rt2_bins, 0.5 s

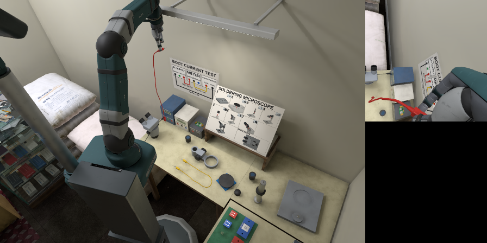R 585 3 1562, -33 -21 -92, 88 28 -38, 1, tips 16 35 124, 16 57 126, 7 45 62. Base. Camera -416 -466 2156, 64 26 -72, 28 -96 -9

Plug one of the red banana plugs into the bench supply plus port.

0 135 129 130 119 122 161 255 127 127 128 128 127 127 128 128 128 128 128 128
